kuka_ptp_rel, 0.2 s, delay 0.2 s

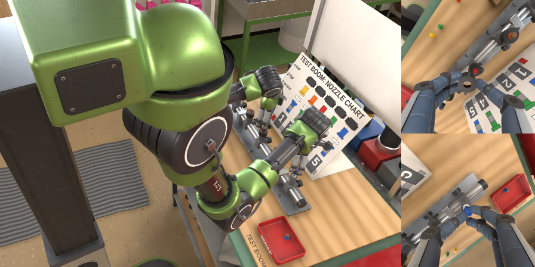R joints -16 16 87 17 -77 146, 571 -65 1018, -10 -12 -99, -64 -75 16, 0, tips 0 -9 145, 12 12 147, -12 3 144. L joints -15 14 94 -28 -79 -136, 591 135 1045, 0 1 -100, 86 50 0, 23, tips 0 21 145, 12 -19 146, -12 -20 146. Torso joints 816. Base. Camera -74 -560 1904, 35 61 -70, 88 -47 3

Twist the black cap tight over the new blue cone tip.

R: PTP_REL {A1 -0.05, A2 0.03, A3 -0.56, A4 0.02, A5 0.52, A6 -0.12}
L: GRIP(8.3)
